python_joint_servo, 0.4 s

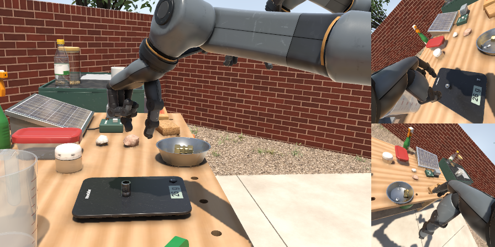R joints 99 33 -64 75 -113 87 -119, 599 81 270, 0 0 -100, 100 0 0, 96, tips 17 -13 122, 29 106 124, 6 107 125, -18 107 121. L joints 27 87 -22 97 76 -59 24, 611 484 165, 0 0 -100, -100 -7 0, 24, tips 17 -18 123, 26 -74 125, 6 -44 75, -13 -40 67. Torso joints 655. Camera 171 922 331, 58 -78 -25, -80 -61 4
right.servo_j([1.722, 0.580, -1.119, 1.315, -1.977, 1.514, -2.069])
right.gripper.move(0.096)
right.move_thumb(0.017, -0.013, 0.122)
right.move_index(0.029, 0.106, 0.124)
right.move_middle(0.006, 0.107, 0.125)
right.move_ring(-0.018, 0.107, 0.121)
left.servo_j([0.477, 1.526, -0.383, 1.701, 1.324, -1.038, 0.420])
left.gripper.move(0.024)
left.move_thumb(0.017, -0.018, 0.123)
left.move_index(0.026, -0.074, 0.125)
left.move_middle(0.006, -0.044, 0.075)
left.move_ring(-0.013, -0.040, 0.067)
torso.move(0.655)

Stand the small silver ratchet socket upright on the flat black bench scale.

finish()
